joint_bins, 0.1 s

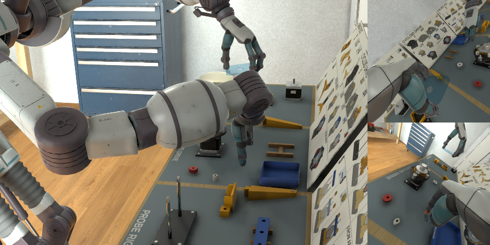R joints 91 36 -60 77 99 -80 -60, 793 -133 49, -1 0 -100, -8 100 0, 0, tips 22 44 153, 24 73 155, 9 55 79. L joints 145 64 -123 110 84 -44 24, 733 296 175, 0 0 -100, -91 43 0, 88, tips 22 -4 153, 34 -112 154, 9 -111 154. Torso joints 442. Base. Camera 950 -1467 691, -21 90 -37, 98 22 -4

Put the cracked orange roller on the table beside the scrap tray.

127 128 128 127 127 129 126 0 128 128 128 128 128 128 128 128 128 128 128 128 128 128 128 128 155 128 128 128 128 128 128 128 128 128 128 128 128 128
